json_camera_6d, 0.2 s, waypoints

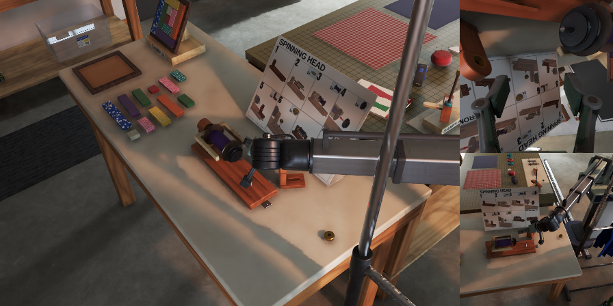R 87 -12 1259, 1 -6 100, -89 -46 -2, 68. Camera 1011, -7 -72 -70
{"arm": {"position": [0.087, -0.012, 1.259], "rotation": [-0.457, 0.888, 0.056, -0.889, -0.456, -0.023], "gripper": 0.068}}

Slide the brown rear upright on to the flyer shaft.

{"arm": {"position": [0.099, -0.010, 1.258], "rotation": [-0.622, 0.783, -0.017, -0.778, -0.615, 0.130], "gripper": 0.068}}
